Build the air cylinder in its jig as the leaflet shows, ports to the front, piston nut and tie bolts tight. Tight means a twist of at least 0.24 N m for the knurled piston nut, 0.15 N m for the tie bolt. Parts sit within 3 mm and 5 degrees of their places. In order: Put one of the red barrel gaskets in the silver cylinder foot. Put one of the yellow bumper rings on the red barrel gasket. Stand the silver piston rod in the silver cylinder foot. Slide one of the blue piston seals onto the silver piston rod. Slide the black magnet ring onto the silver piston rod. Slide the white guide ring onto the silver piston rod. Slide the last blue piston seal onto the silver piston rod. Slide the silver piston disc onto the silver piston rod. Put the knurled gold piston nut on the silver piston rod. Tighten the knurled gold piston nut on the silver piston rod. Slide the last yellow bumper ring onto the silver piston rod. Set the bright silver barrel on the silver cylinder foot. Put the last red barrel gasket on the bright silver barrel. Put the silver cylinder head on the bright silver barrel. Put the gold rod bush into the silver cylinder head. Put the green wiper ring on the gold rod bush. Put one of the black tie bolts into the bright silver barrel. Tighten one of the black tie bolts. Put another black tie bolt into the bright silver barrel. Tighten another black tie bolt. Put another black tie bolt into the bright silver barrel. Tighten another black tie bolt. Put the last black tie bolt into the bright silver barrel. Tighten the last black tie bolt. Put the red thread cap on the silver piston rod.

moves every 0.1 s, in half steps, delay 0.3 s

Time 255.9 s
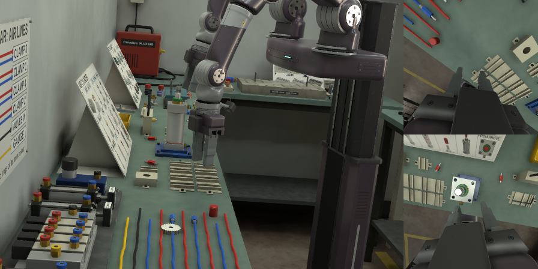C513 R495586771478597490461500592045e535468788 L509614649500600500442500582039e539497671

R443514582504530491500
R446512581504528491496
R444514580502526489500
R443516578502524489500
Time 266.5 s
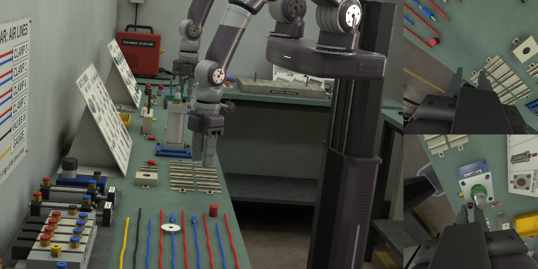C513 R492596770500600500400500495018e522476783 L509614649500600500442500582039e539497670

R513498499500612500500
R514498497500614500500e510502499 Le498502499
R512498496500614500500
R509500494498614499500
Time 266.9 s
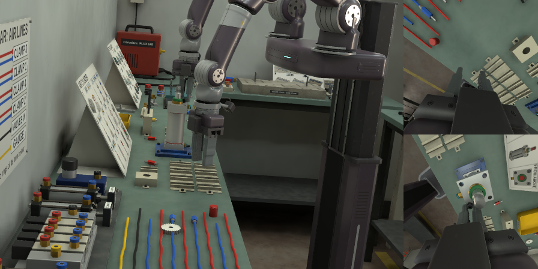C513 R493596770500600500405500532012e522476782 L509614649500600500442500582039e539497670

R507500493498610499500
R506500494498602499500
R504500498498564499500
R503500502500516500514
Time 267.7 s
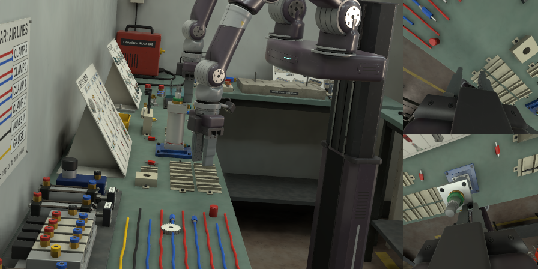C513 R495596767500600500501500600017e524476781 L509614649500600500442500582039e539497670

R496500507500384500500
R494500506500386500500
R492498504500388500500
R493498503500398500500
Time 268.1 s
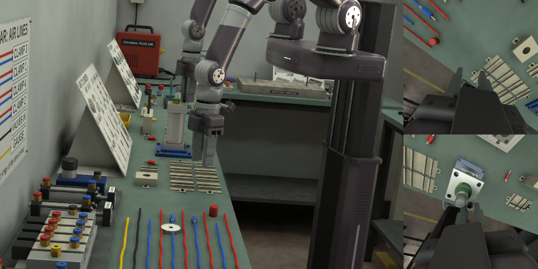C513 R494596769500600500430500572017e523476782 L509614649500600500442500582039e539497670

R496498502502436501500
R499498502501482503483
R504498501499542502500
R512498501500592500500
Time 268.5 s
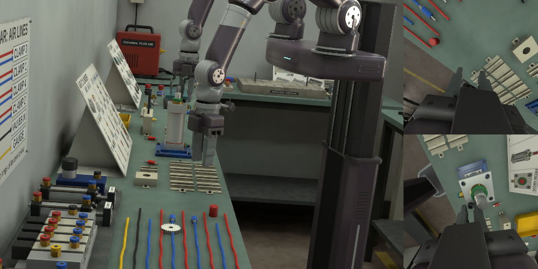C513 R492596770501600500400501496017e522476783 L509614649500600500442500582039e539497670

R513496499500612500500
R512496496498614499500
R511496495498616499500
R509496494498614499500
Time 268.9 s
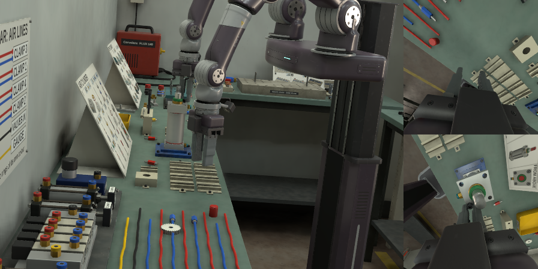C513 R493596770500600500405499531012e523476782 L509614649500600500442500582039e539497670

R507496493498610499500
R504496493500602500500
R502496497500566500500
R503496499497526501500
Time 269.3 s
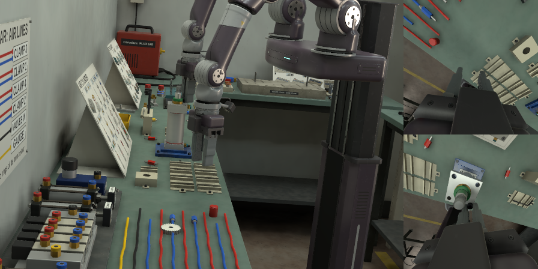C513 R495596768500600500464500593012e523476781 L509614649500600500442500582039e539497670

hold
R503496502500500500500
hold
hold
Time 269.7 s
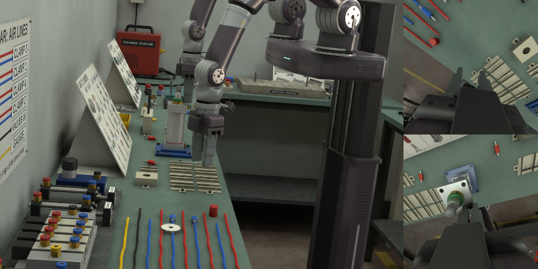C513 R495596767500600500504500600012e523476780 L509614649500600500442500582039e539497670

R502496508500452500514
R501496513500402500506
R499496512500386500500
R496500509500386500500
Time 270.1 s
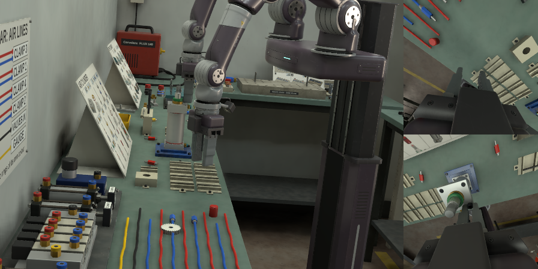C513 R495596767500600500498500600014e523475781 L509614649500600500442500582039e539497670

R493500507500386500500
R493500507502386501500
R494500506502388501500
R493498503500398500500
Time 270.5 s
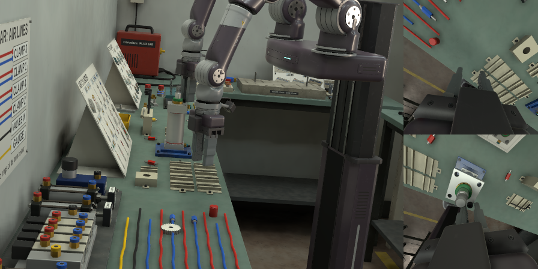C513 R494596769500600500423501564018e522476782 L509614649500600500442500582039e539497670

R496498502500436500500
R499498502499484502482
R506498502499542502500
R512498501500592500500
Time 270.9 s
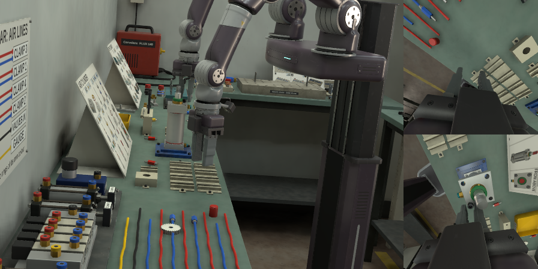C513 R492596770500600500401500490018e521476782 L509614649500600500442500582039e539497670

R513496499500612500500
R512496496500614500500
R511496495498614499500
R509496494498614499500
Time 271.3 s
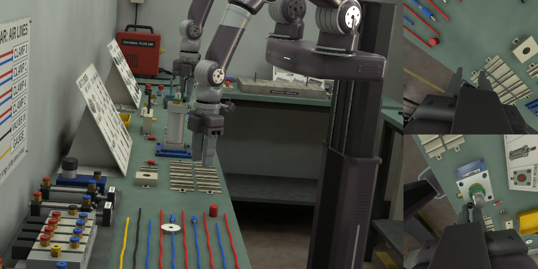C513 R493596770500600500402500521012e522476782 L509614649500600500442500582039e539497670

R506496492500612500500
R504496493500602500500
R502496497497564501500
R502496501497516501514
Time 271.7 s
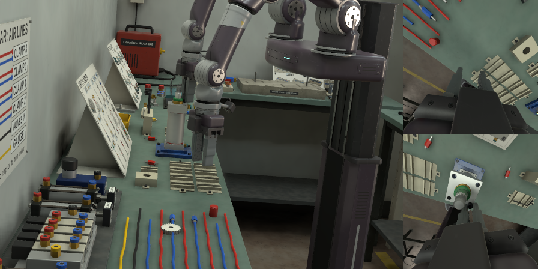C513 R495596769500600500454500589012e522475781 L509614649500600500442500582039e539497670

R501496506500458500505
R501496510500408500500
R499500512500388500500
R495500511500386500500
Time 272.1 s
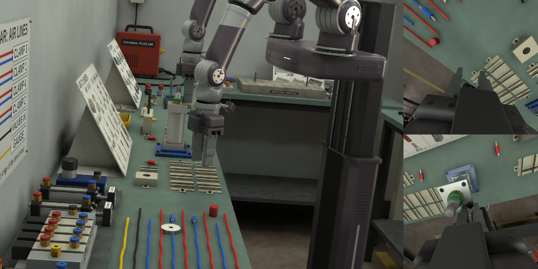C513 R495595767500600500496500600026e522475780 L509614649500600500442500582039e539497670

R494500508500386500500
R493500507500386500500
R492498504500388500500
R493498503499398502500
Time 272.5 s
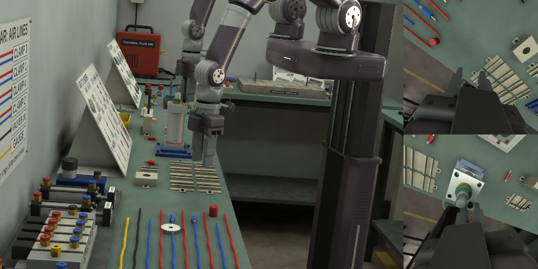C513 R494595769500600500430500572017e522475781 L509614649500600500442500582039e539497670

R498500503499436502500
R501500503500484500483
R504498501500542500500
R510498499500592500500
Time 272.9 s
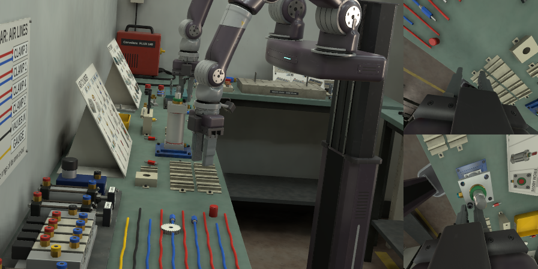C513 R492596770500600500400500495017e521475782 L509614649500600500442500582039e539497670

R511498498500612500500
R511498495500614500500
R509498494500614500500
R507498493500614500500
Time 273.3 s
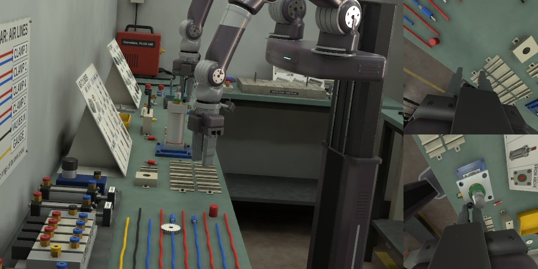C513 R493596770500600500402500521012e521475782 L509614649500600500442500582039e539497670

R504498493498612499500
R503496492498602499500
R501496496500564500500
R500496500499524502500
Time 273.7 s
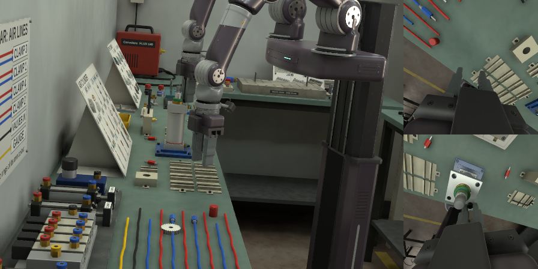C513 R495596768500600500464500593012e522475780 L509614649500600500442500582039e539497670

R502496501499506502500
hold
hold
hold
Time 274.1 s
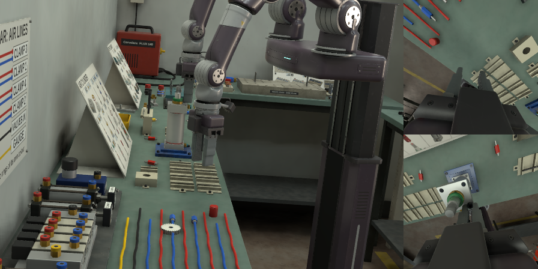C513 R495596767500600500504500600012e522475780 L509614649500600500442500582039e539497670

hold
R501496503
R501494503
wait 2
R500494507499452502514
R499494512499402502506
R498494513500388500500
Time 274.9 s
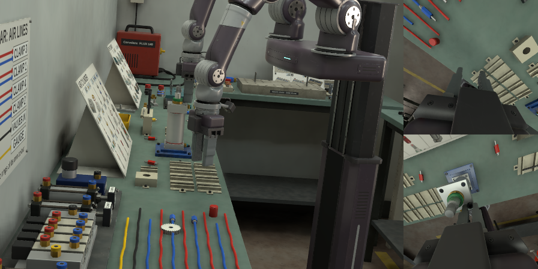C513 R495596767500600500504500600012e522475780 L509614649500600500442500582039e539497670

R498498511502386501500
R494500508502386501500
R493500507500386500500
R492498504500388500500
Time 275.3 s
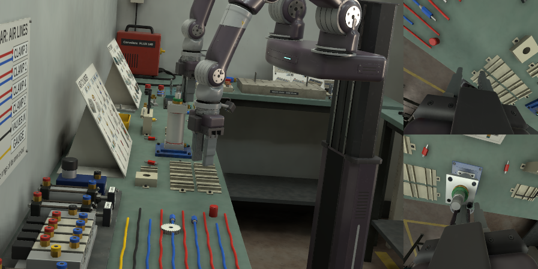C513 R494595769500600500448501585018e521474781 L509614649500600500442500582039e539497670

R495498504500398500500
R498498503500436500500
R502498501500484500482
R507500500500542500500
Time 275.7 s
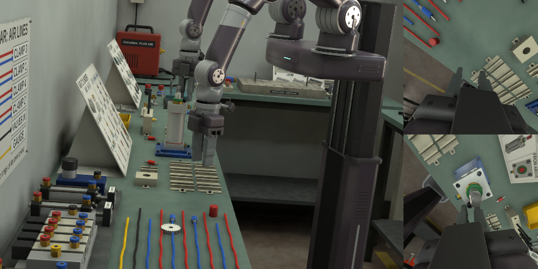C513 R492595770500600500400500504018e520475782 L509614649500600500442500582039e539497670

R512500501500592500500
R513500499500612500500
R509500497500614500500
R508500496500614500500
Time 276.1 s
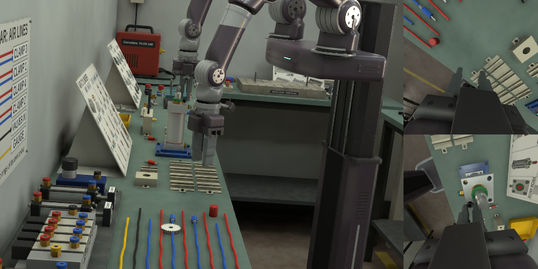C513 R492595770500600500400500510012e520475782 L509614649500600500442500582039e539497670

R506500494500614500500
R504500493500612500500
R502500494500602500500
R501500498500564500500
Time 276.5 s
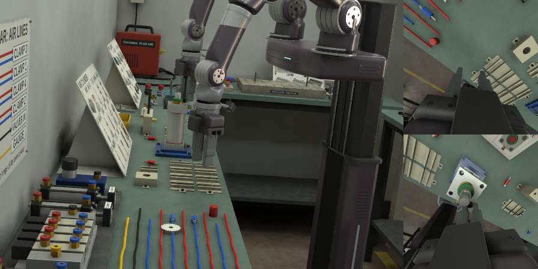C513 R494595769500600500445500583012e521474781 L509614649500600500442500582039e539497670

R501500503499518502514
R500500507499458502505
R499500512500408500500
R497500512500388500500
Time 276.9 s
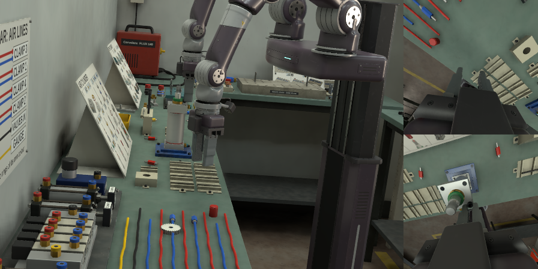C513 R495595767500600500502500600012e521474780 L509614649500600500442500582039e539497670

R495500511500386500500
R494500508500386500500
R493498507502386501500
R492498504502388501500
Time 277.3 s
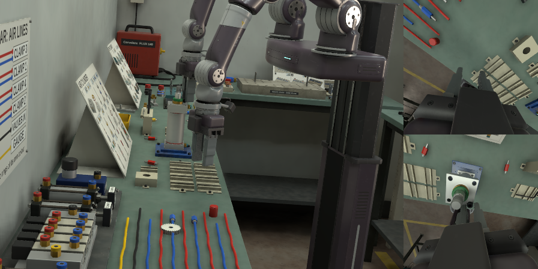C513 R494595769500600500438500579017e521474781 L509614649500600500442500582039e539497670

R493498503500398500500
R496498502500436500500
R501498503500484500483
R506500502500544500500
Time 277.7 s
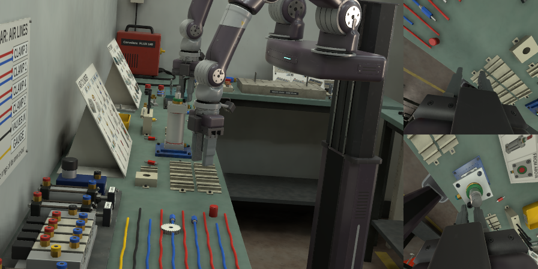C513 R492595770500600500400500504017e520475782 L509614649500600500442500582039e539497670

R512500501500592500500
R513500499500612500500e510502499 Le498502499
R511500498500614500500
R509500497500614500500
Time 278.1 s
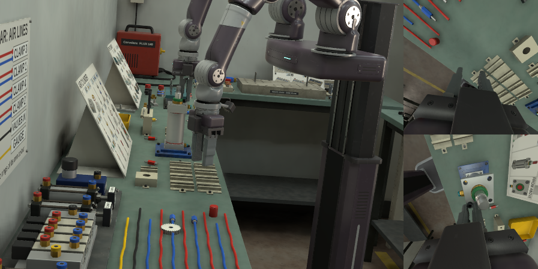C513 R492595770500600500400500501012e520475782 L509614649500600500442500582039e539497670

R508500496500614500500
R506498494498612499500
R503498495498602499500
R501498498500564500500
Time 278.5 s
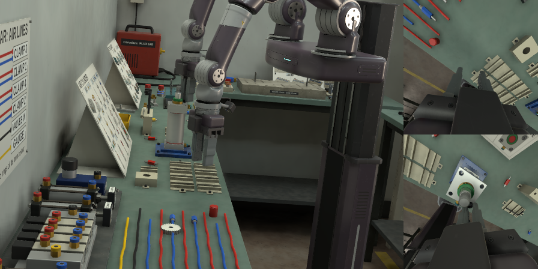C513 R494595769500600500436500577012e521475781 L509614649500600500442500582039e539497670

R502498501500524500500
R501498503500506500500
hold
hold
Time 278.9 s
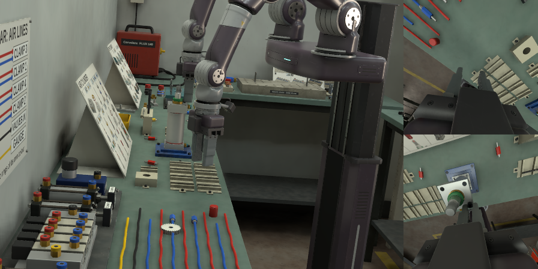C513 R495595767500600500503500600012e522475780 L509614649500600500442500582039e539497670

R500498507499452502514
R499498512499402502506
R497498512500386500500
R496498509500386500500
